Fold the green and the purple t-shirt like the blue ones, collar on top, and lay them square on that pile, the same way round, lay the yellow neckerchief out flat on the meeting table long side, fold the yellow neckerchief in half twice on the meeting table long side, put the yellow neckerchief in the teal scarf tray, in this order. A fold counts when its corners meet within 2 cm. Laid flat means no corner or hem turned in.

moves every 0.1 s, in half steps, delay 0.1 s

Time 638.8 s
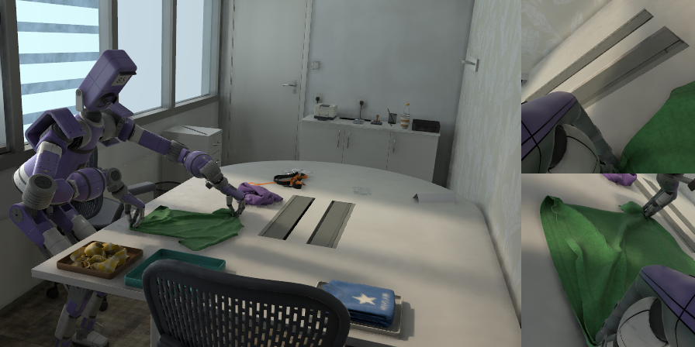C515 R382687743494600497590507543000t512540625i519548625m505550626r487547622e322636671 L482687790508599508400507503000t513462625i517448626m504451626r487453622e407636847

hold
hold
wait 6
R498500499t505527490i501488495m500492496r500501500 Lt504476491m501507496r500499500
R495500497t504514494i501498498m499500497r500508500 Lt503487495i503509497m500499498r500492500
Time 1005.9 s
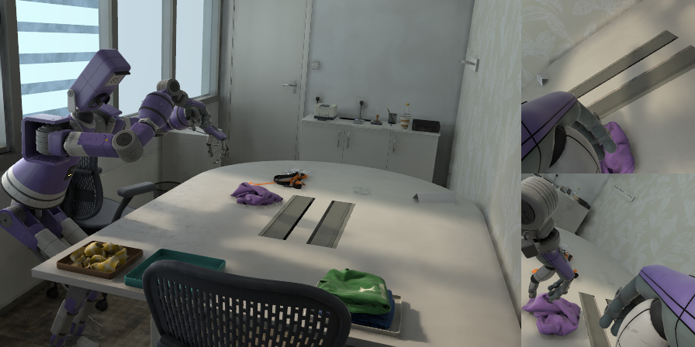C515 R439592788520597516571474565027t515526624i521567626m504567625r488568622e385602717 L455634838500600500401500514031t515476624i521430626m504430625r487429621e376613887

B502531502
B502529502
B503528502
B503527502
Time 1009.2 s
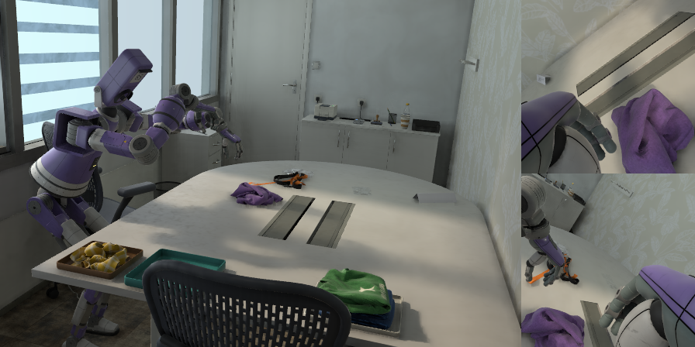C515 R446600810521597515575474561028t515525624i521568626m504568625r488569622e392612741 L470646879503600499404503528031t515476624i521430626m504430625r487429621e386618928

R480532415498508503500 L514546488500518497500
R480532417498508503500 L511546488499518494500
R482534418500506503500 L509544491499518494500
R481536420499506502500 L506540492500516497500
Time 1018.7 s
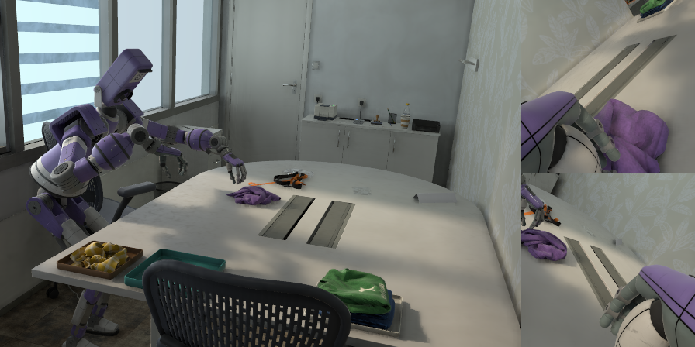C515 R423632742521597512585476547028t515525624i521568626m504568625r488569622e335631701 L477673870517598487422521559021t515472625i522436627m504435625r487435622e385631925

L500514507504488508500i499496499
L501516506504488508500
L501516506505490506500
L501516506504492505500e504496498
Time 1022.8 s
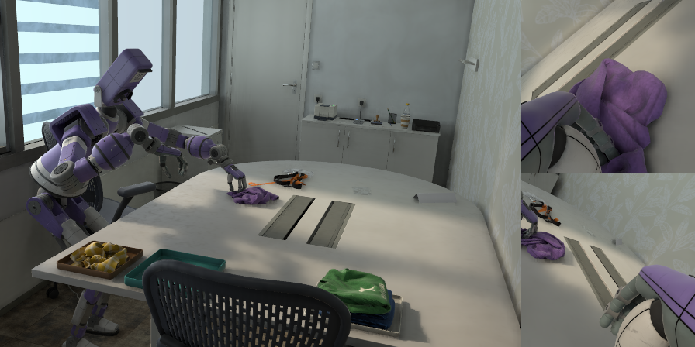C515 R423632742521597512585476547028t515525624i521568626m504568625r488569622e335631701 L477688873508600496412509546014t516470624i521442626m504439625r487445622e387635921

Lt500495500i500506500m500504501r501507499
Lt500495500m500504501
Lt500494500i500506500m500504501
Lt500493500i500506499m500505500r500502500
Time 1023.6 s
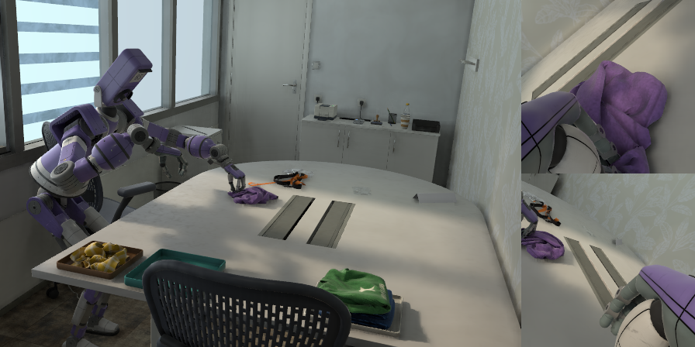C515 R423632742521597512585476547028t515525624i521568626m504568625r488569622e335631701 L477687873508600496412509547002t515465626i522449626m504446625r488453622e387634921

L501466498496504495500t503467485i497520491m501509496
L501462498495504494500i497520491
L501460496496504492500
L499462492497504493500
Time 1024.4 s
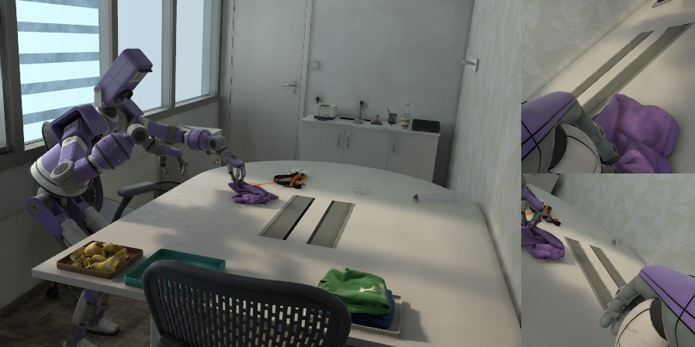C515 R423632742521597512585476547028t515525624i521568626m504568625r488569622e335631701 L478673870517598490416519551000t516464625i522449626m504448625r488453622e385630924

L501496498
L500500500
hold
L500498500
L502484494500502497500
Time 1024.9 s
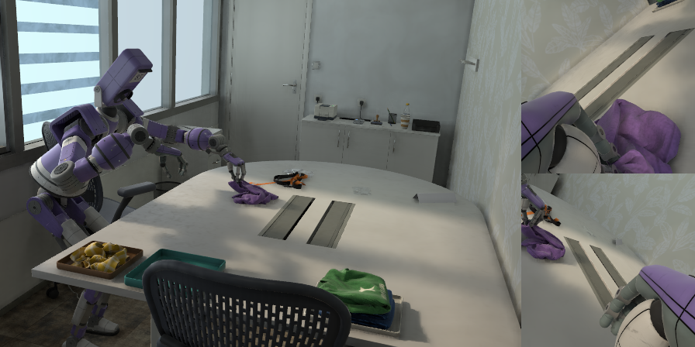C515 R423632742521597512585476547028t515525624i521568626m504568625r488569622e335631701 L478671870517598489417521552000t516464625i522449626m504448625r488453622e385630925

L505464489498502496500
L507442483496504495500
L508426479496504492500
L506420475496504492500e513476499
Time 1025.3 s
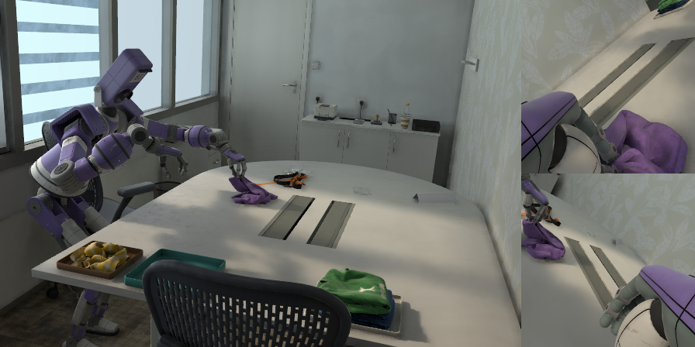C515 R423632742521597512585476547028t515525624i521568626m504568625r488569622e335631701 L479664867520597487418524553000t516464625i522449626m504448625r488453622e386629924

L504418473494506491500
L503418475494506491500
L502418472493506493500
L499420470493504493500
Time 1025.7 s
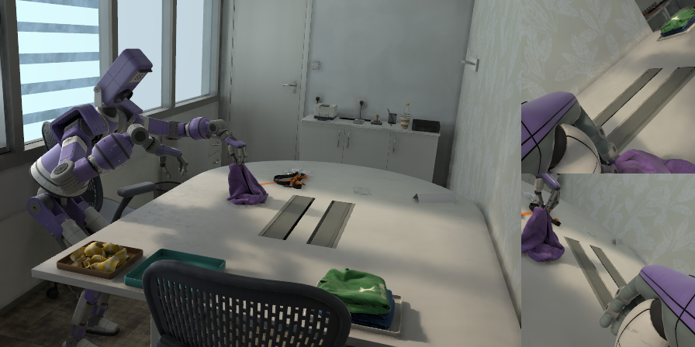C515 R423632742521597511585476547028t515525624i521568626m504568625r488569622e335631701 L480646862526595482422531555000t516464625i522449626m504448625r488453622e389624924

L497420466496504492500
L494418464496504492500
L492418463495504494500
L491420464495504494500
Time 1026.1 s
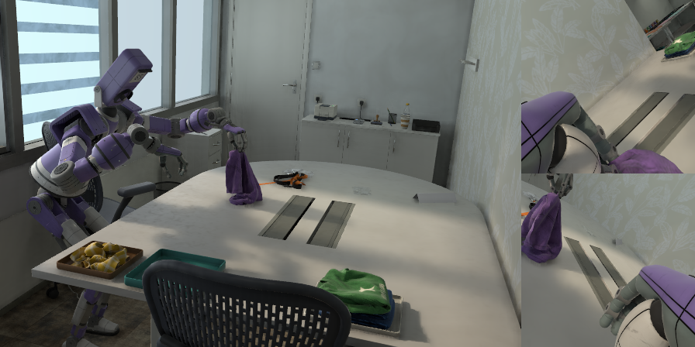C515 R423632742521597511585476547028t515525624i521568626m504568625r488569622e335631701 L480630855530593478426537556000t516464625i522449626m504448625r488453622e393621921

L489418463493504493500e519474487
L487420464493504493500
L486422461495504494500
L484426460495502494500
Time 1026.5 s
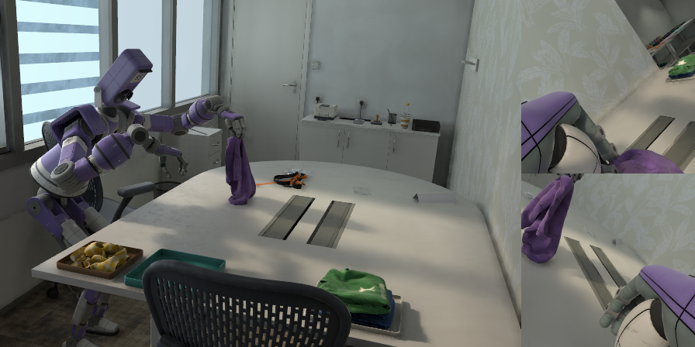C515 R423632742521597511585476547028t515525624i521568626m504568625r488569622e335631701 L478612847534590473429543556000t516464625i522449626m504448625r488453622e398615917

R500500500 L483428458496502492500
L483430458496504492500
L481432457495504494500
L478438455493504495500
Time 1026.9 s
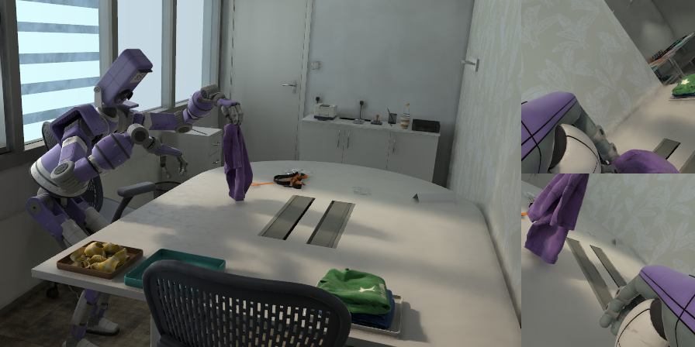C515 R423632742521597511585476547028t515525624i521568626m504568625r488569622e335631701 L474594837538587469434549556000t516464625i522449626m504448625r488453622e403610912

L471440450496504495500
L465442449496504495500
L460442445496504495500e516464470
L457444443496506495500e516464467
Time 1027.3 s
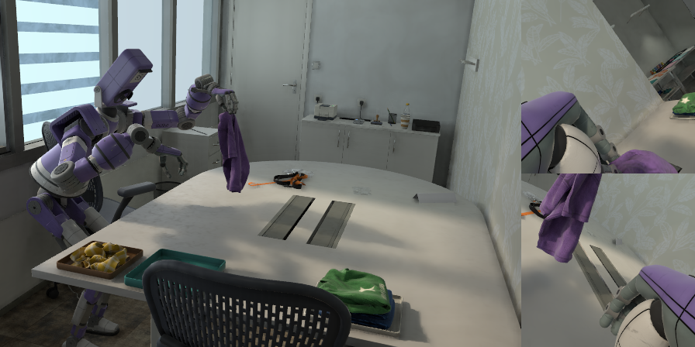C515 R423632742521597511585476547028t515525624i521568626m504568625r488569622e335631701 L469582827540585465437553556000t516464625i522449626m504448625r488453622e407604905

L455446439496506495500e515466464
L461458448495504497500
L467470460495502497500
L481484479
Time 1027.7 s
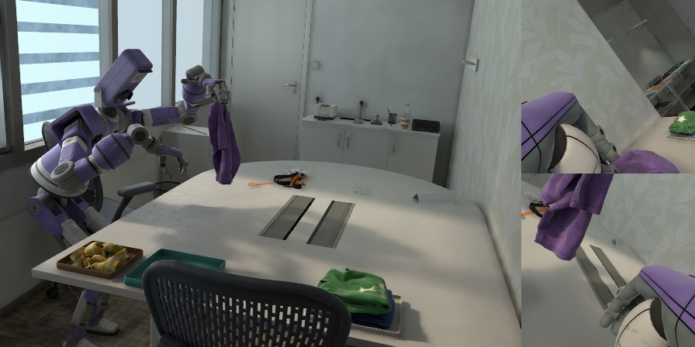C515 R423632742521597511585476547028t515525624i521568626m504568625r488569622e335631701 L458569813542582460441557557000t516464625i522449626m504448625r488453622e410597898

L493494493
hold
hold
hold
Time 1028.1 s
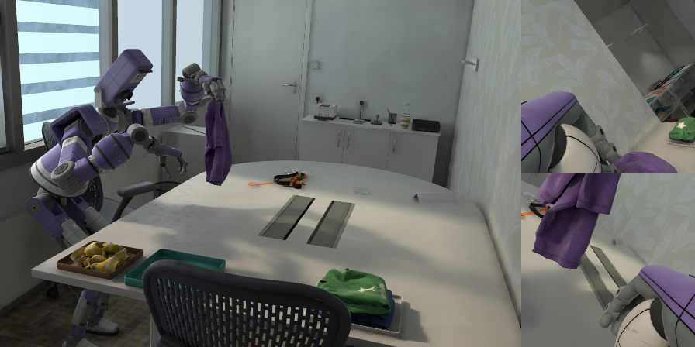C515 R423632742521597511585476547028t515525624i521568626m504568625r488569622e335631701 L456567810542581459442559556000t516464625i522449626m504448625r488453622e411595896

hold
hold
hold
hold
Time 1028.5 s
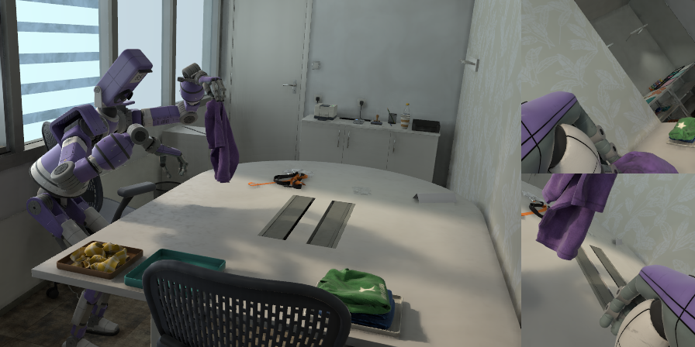C515 R423632742521597512585476547028t515525624i521568626m504568625r488569622e335631701 L456567810542581459442559556000t516464625i522449626m504448625r488453622e411596896

hold
hold
hold
hold
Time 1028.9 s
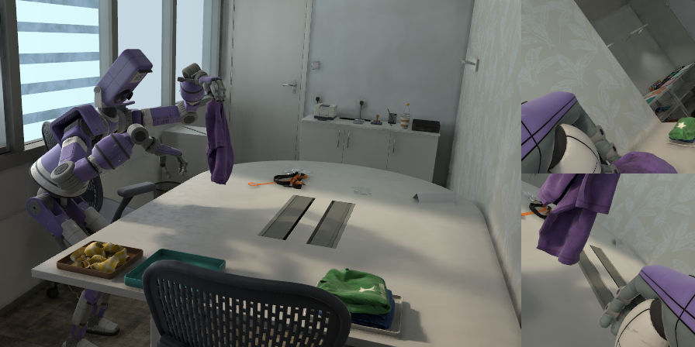C515 R423632742521597512585476547028t515525624i521568626m504568625r488569622e335631701 L456567810542581459442559556000t516464625i522449626m504448625r488453622e411596896

hold
hold
hold
hold
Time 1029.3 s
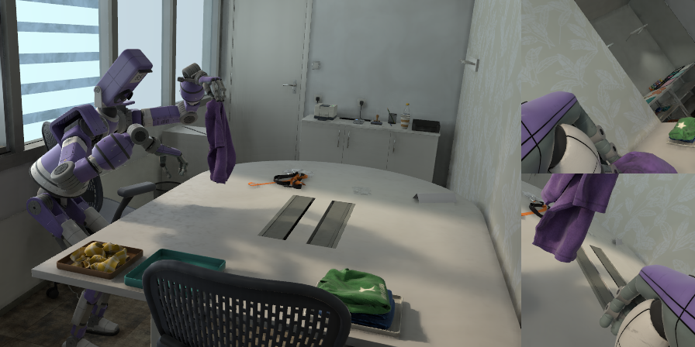C515 R423632742521597512585476547028t515525624i521568626m504568625r488569622e335631701 L456567810542581459442559556000t516464625i522449626m504448625r488453622e411596896

hold
hold
R499504502503498495500
R498508503507496490500
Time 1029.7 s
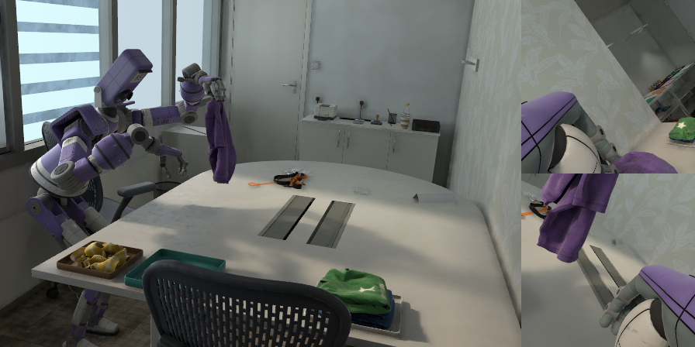C515 R423632742521597512585476547028t515525624i521568626m504568625r488569622e335631701 L456567810542581459442559556000t516464625i522449626m504448625r488453622e411596896

R497512505512496484500
R497514508515494479500
R496514509513494478500
R494514508513494478500
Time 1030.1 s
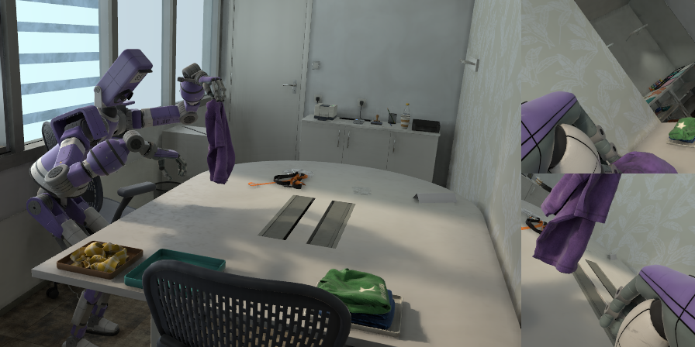C515 R423634743530594519581465547028t515525624i521568626m504568625r488569622e328636701 L456567810542581459442559556000t516464625i522449626m504448625r488453622e411596896

R494516508515494479500
R495516507515494479500
R495516507515494479500
R495516507515494479500
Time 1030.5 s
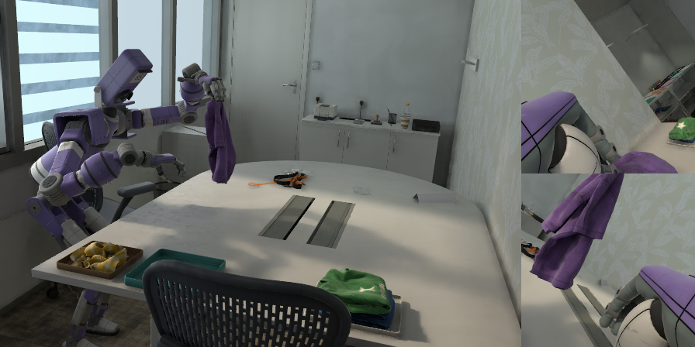C515 R422637745544585530571447546028t515525624i521568626m504568625r488569622e321646706 L456567810542581459442559556000t516464625i522449626m504448625r488453622e411596896

R497512505511496481500
R498510503508496486500
R499506502505498493500
hold
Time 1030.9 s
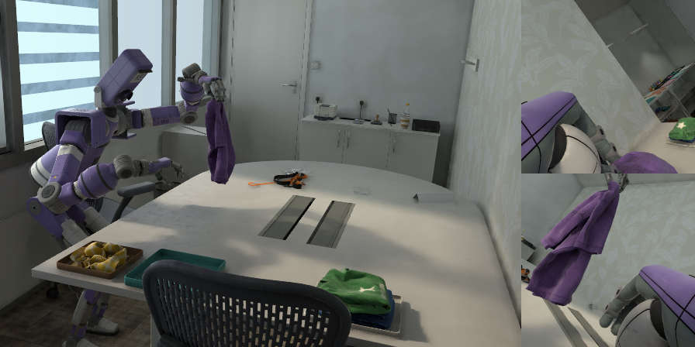C515 R422639747555574539560432543028t515525624i521568626m504568625r488569622e318656714 L456567810542581459442559556000t516464625i522449626m504448625r488453622e411596896

hold
hold
hold
hold
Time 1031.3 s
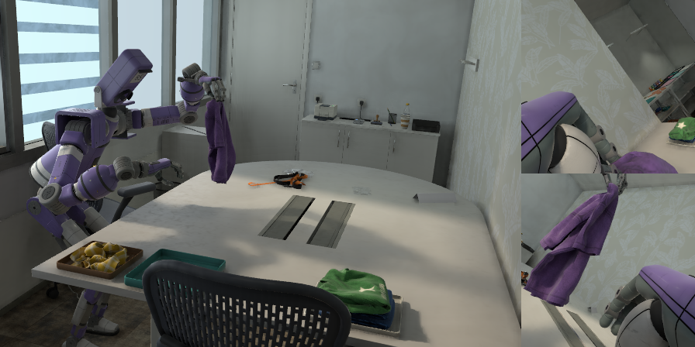C515 R422640747556572540558431542028t515525624i521568626m504568625r488569622e318656714 L456567810542581459442559556000t516464625i522449626m504448625r488453622e411596896

R493500493499500502500 L483500493503502502500
R484498484497500505500 L463500483505502503500
R478498475494500508500 L446504476508502506500
R474498467493500510500 L436512472509504509500
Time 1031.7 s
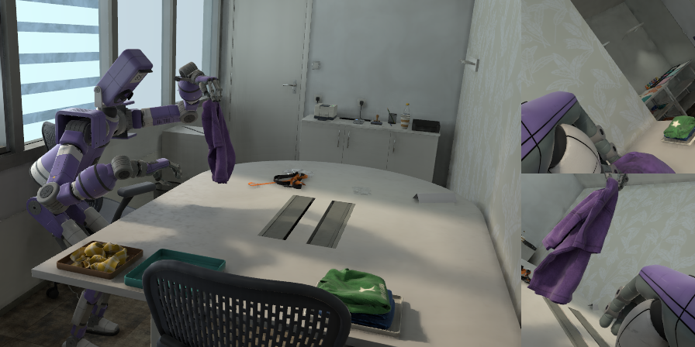C515 R420639745554574539560433544028t515525624i521568626m504568625r488569622e316655714 L450567808540583461441556558000t516464625i522449626m504448625r488453622e411594895

R473498462493500510500 L430514470509504509500
R474500464493500510500 L435516471509504509500
R474500464493500510500 L439520472510504510500
R472500463493500510500 L442526474510504510500
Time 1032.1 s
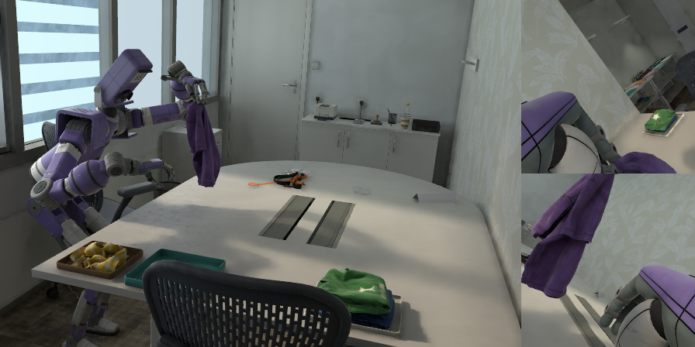C515 R413639737549580535565440547028t515525624i521568626m504568625r488569622e312651711 L436570802534587465440548563000t516464625i522449626m504448625r488453622e412591891

R472500463492500511500 L444528472509504509500
R473500466492498511500 L448530473509504509500e503488478
R472500463492498511500 L452534474509504509500e503490478
R473500462492500511500 L456536476509502509500e505496479
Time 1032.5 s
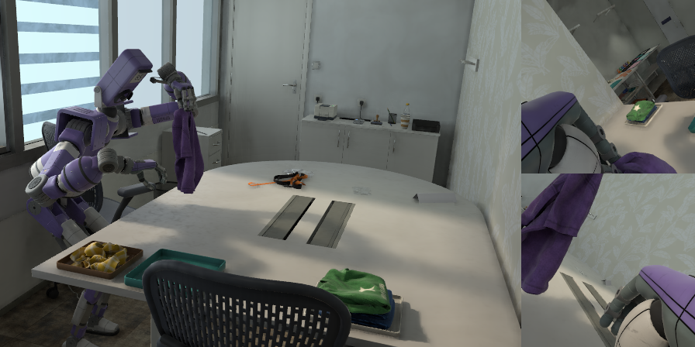C515 R407640729542585531569448550028t515525624i521568626m504568625r488569622e309647708 L423577797527592471438540568000t516464625i522449626m504448625r488453622e413588886

R476504461492498511500 L459540476509504509500e505498476
R476510461491496513500 L459548476507504507500
R476514461491496513500 L465554477507502507500
R476516461489498512500 L469558478507502507500
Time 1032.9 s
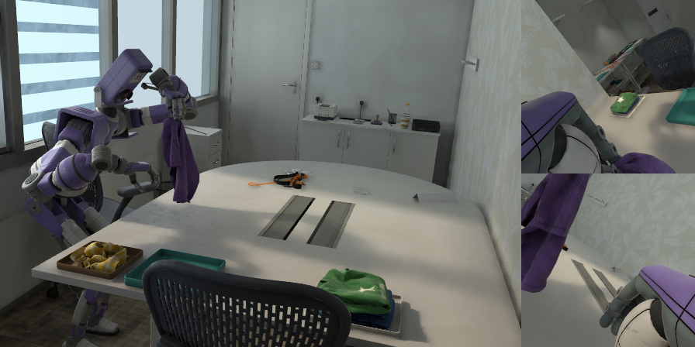C515 R402641721535590526572456554028t515525624i521568626m504568625r488569622e307643706 L415586792522594475438533571000t516464625i522449626m504448625r488453622e414588881

R480514469491498509500 L474550482505504506500
R486510475494498508500 L481538489
R492506487 L489520495502502501500
hold
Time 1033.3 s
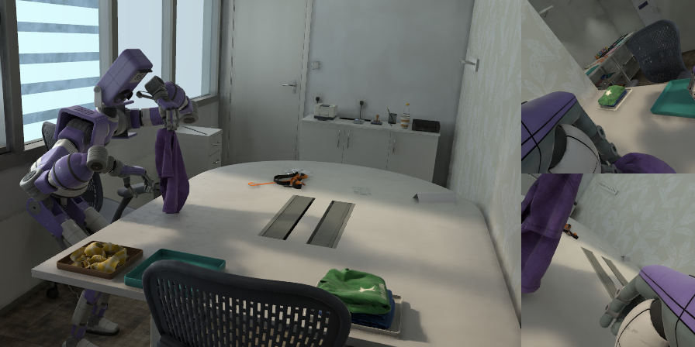C515 R397644713527594521574465558028t515525624i521568626m504568625r488569622e305640705 L409597788518596479438528573000t516464625i522449626m504448625r488453622e415592877

L500500500502500501500
hold
hold
hold
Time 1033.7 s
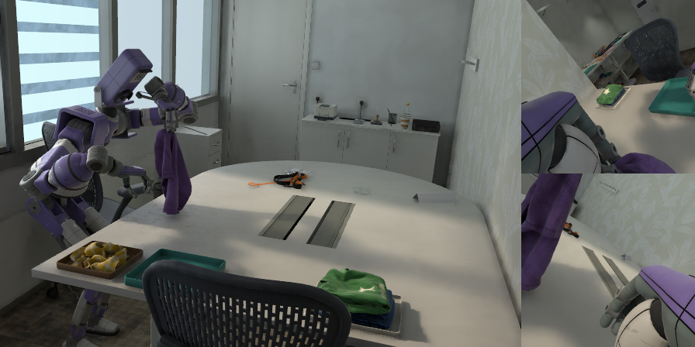C515 R397644713527594521574466558028t515525624i521568626m504568625r488569622e305640705 L408598788517596479438527574000t516464625i522449626m504448625r488453622e415592877

hold
hold
hold
hold
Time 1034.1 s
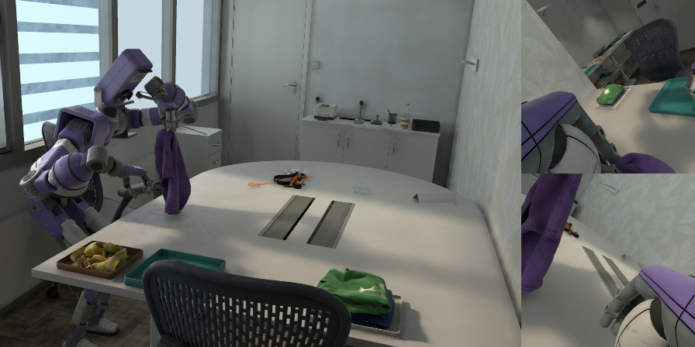C515 R397644713527594521574466558028t515525624i521568626m504568625r488569622e305640705 L408598788517596479438527574000t516464625i522449626m504448625r488453622e415592877

hold
hold
hold
hold
